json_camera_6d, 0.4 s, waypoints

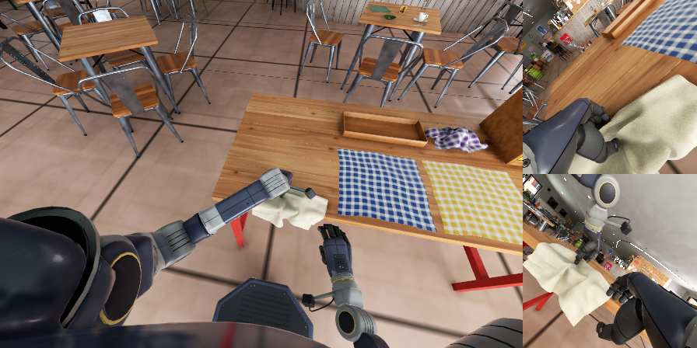R 201 215 643, 0 -8 100, 0 -100 -8, 50, tips 15 14 124, 21 79 125, 4 79 125, -13 80 121, -27 81 109. L 84 68 747, -1 60 80, -34 75 -57, 18, tips 15 -31 124, 21 -63 125, 4 -65 125, -13 -61 122, -28 -62 109. Base. Head 12 54. Camera 661, 0 -58 -81
{"right": {"position": [0.201, 0.215, 0.643], "rotation": [-1.000, 0.004, -0.004, -0.004, -0.997, -0.082], "gripper": 0.050, "thumb": [0.015, 0.014, 0.124], "index": [0.021, 0.079, 0.125], "middle": [0.004, 0.079, 0.125], "ring": [-0.013, 0.080, 0.121], "little": [-0.027, 0.081, 0.109]}, "left": {"position": [0.084, 0.068, 0.747], "rotation": [0.942, 0.273, -0.197, -0.337, 0.753, -0.565], "gripper": 0.018, "thumb": [0.015, -0.031, 0.124], "index": [0.021, -0.063, 0.125], "middle": [0.004, -0.065, 0.125], "ring": [-0.013, -0.061, 0.122], "little": [-0.028, -0.062, 0.109]}, "base": [0.000, 0.000, 0.000], "head": [0.201, 0.949]}

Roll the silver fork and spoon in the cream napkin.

{"right": {"position": [0.201, 0.215, 0.643], "rotation": [-1.000, 0.004, -0.004, -0.004, -0.997, -0.082], "gripper": 0.050, "thumb": [0.015, 0.014, 0.124], "index": [0.021, 0.079, 0.125], "middle": [0.004, 0.080, 0.125], "ring": [-0.013, 0.079, 0.121], "little": [-0.027, 0.081, 0.109]}, "left": {"position": [0.085, 0.067, 0.750], "rotation": [0.942, 0.276, -0.193, -0.337, 0.760, -0.556], "gripper": 0.000, "thumb": [0.018, -0.054, 0.117], "index": [0.021, -0.051, 0.122], "middle": [0.004, -0.058, 0.123], "ring": [-0.013, -0.058, 0.122], "little": [-0.027, -0.060, 0.109]}, "base": [0.000, 0.000, 0.000], "head": [0.199, 0.949]}
